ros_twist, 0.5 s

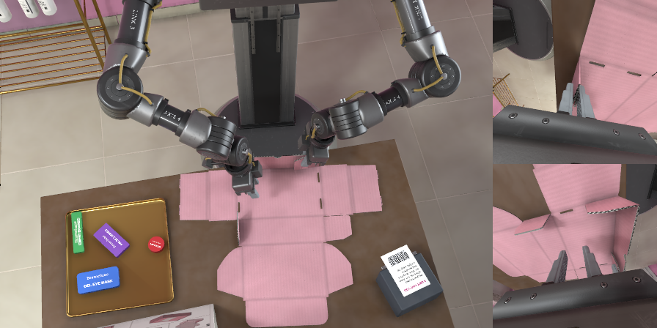R 516 -70 908, 6 25 -97, -100 4 -5, 30. L 414 78 852, 0 -26 -97, 100 0 0, 9. Base. Camera 1203 -71 2391, -46 -1 -89, 6 100 -4

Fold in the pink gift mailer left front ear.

right_twist: {linear: {x: -0.176, y: 0.062, z: -0.009}, angular: {x: -0.03, y: 0.07, z: 0.04}}
right_gripper: {position: 0.034}
left_twist: {linear: {x: 0.000, y: 0.000, z: 0.000}, angular: {x: 0.00, y: 0.00, z: 0.00}}
left_gripper: {position: 0.000}
cmd_vel: {linear: {x: 0.000, y: 0.000}, angular: {z: 0.000}}
